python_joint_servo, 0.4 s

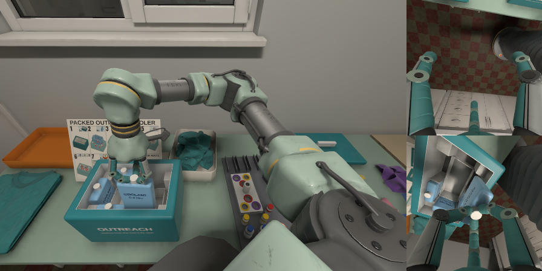R joints 89 32 -78 114 -121 113 84, 429 -78 331, -2 16 -99, -79 60 11, 15, tips 0 -12 144, 15 8 145, -15 8 145. L joints -14 133 16 85 -85 112 -119, 412 466 541, 0 0 -100, 0 -100 0, 142, tips 0 82 147, 71 -41 147, -71 -41 147. Torso joints 485. Base. Head -38 41. Camera 93 -51 729, 59 -46 -66, -62 -79 0
right.servo_j([1.551, 0.550, -1.355, 1.997, -2.108, 1.968, 1.470])
right.gripper.move(0.015)
right.move_thumb(0.000, -0.012, 0.144)
right.move_index(0.015, 0.008, 0.145)
right.move_middle(-0.015, 0.008, 0.145)
left.servo_j([-0.239, 2.319, 0.288, 1.485, -1.485, 1.953, -2.078])
left.gripper.move(0.142)
left.move_thumb(0.000, 0.082, 0.147)
left.move_index(0.071, -0.041, 0.147)
left.move_middle(-0.071, -0.041, 0.147)
torso.move(0.485)
base.move(0.000, 0.000, 0.000)
head.move(-0.665, 0.720)

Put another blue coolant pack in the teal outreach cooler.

right.servo_j([1.532, 0.528, -1.390, 1.977, -2.125, 1.967, 1.472])
right.gripper.move(0.000)
right.move_thumb(0.000, 0.008, 0.132)
right.move_index(-0.014, -0.005, 0.125)
right.move_middle(0.014, -0.006, 0.125)
head.move(-0.662, 0.720)
